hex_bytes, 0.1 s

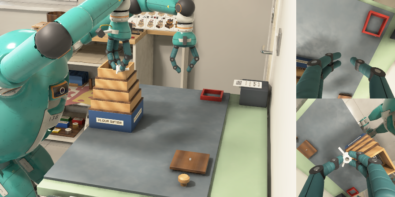R -85 425 1318, 0 100 -1, -65 1 76, 10, tips 0 -13 145, 12 14 146, -12 14 146. L 146 521 1589, 2 100 -5, 100 -2 -5, 22, tips 0 20 145, 12 -19 146, -12 -18 147. Base. Camera 688, 0 38 93, 100 -1 0

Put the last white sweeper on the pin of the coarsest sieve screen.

76D8FA7D48098097D4FFF8008008008008008008008008008948E789B7F87F8729D38800800800800800800800800800800800800
